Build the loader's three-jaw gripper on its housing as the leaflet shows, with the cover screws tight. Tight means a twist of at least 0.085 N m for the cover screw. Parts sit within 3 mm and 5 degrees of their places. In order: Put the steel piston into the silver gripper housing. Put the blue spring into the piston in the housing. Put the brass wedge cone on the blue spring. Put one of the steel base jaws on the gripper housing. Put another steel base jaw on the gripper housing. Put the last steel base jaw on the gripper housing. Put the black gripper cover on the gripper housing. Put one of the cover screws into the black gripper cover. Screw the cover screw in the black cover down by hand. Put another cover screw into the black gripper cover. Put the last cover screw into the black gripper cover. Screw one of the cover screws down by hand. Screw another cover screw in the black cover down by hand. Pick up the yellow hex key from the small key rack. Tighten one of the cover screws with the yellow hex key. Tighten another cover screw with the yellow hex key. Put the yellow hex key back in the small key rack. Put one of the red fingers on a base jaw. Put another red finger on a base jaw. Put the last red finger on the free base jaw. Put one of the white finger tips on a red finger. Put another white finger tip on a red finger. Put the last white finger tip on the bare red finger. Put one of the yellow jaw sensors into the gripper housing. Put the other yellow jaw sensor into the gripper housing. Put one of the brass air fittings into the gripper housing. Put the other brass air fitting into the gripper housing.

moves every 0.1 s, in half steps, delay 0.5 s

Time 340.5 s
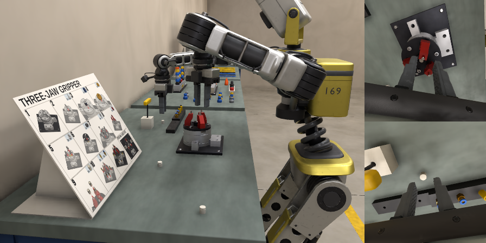C515 R480589611500600500515500599030e547530637 L517565539500600500577500436028e509503468

L499500416498500500497e533510417
L498500418498498500500e539512420
L498502420e542518421
L496502420e546524424
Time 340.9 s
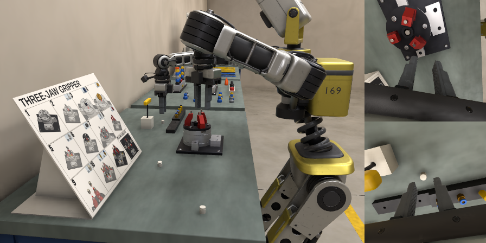C515 R480589611500600500515500599030e547530637 L517565522499600500577500436028e511503450

L496504420e550528426
L496506420e553532429
L494510419e558534434
L492518419e561538439
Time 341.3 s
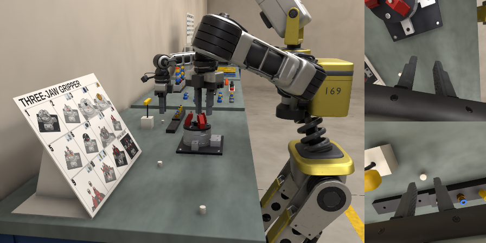C515 R480589611500600500515500599030e547530637 L516565504499600500578501437029e518507432

L491522421e562542445
L493524421e565540452
L491524423
L491522423
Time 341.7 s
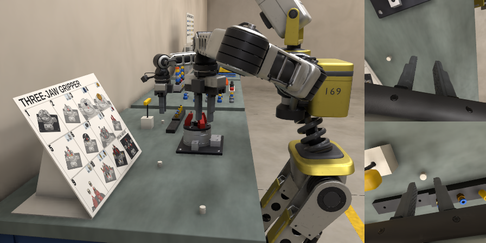C515 R480589611500600500515500599030e547530637 L515566486499600500578501437029e529513415

L491524421
L495526422
L495526422
L493524421
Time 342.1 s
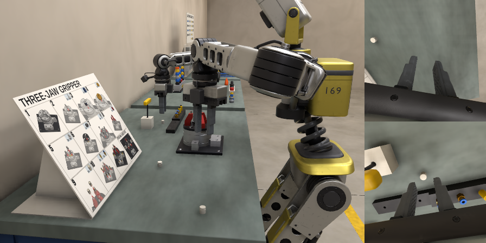C515 R480589611500600500515500599030e547530637 L514571467500600500578500437029e547524401

L491524423
L491524423
L493526423
L494532427e537520499
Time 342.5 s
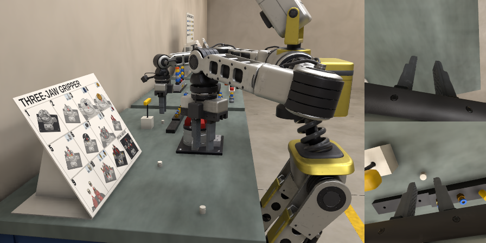C515 R480589611500600500515500599030e547530637 L512575452500600500578500437029e558530396

L495542434500500500503
L497556456
L500568480500500500494
L499562494
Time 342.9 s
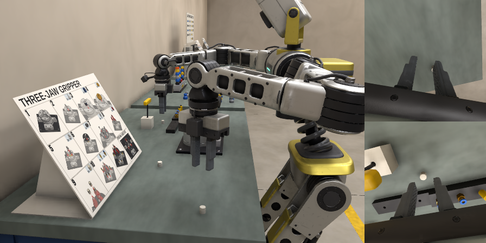C515 R480589611500600500515500599030e547530637 L511581435500600500578500437029e570535394

L500546498
L500524502
hold
hold
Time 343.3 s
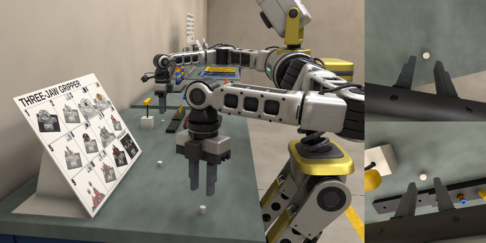C515 R480589611500600500515500599030e547530637 L510590421500600500578500437032e577538394

hold
hold
hold
L500498500
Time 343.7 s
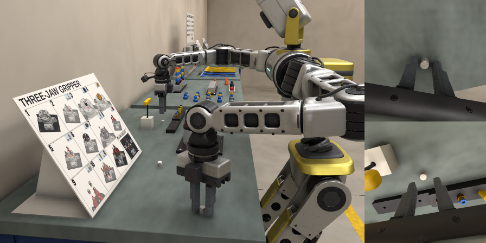C515 R480589611500600500516500599030e547530637 L510600420500600500578500437026e577537394

hold
hold
hold
L500500500500500500474
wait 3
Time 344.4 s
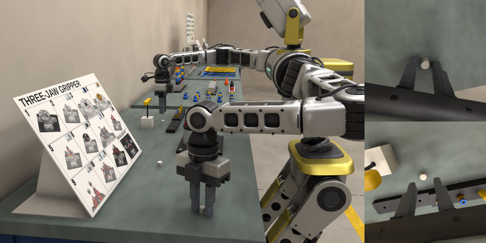C515 R480589611500600500515500599030e547530637 L510600420500600500578500437026e577538394

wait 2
L498480500
L499460504
L501444527
L503436554
L506442573
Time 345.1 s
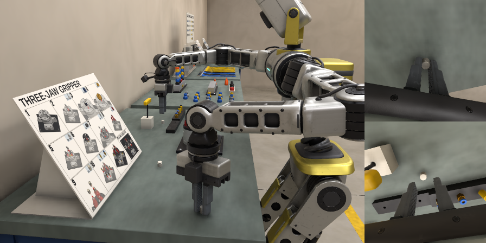C515 R480589611500600500515500599030e547530637 L510600420500600500578500437013e577538394

L508452581
L510456584
L510456584
L510458584
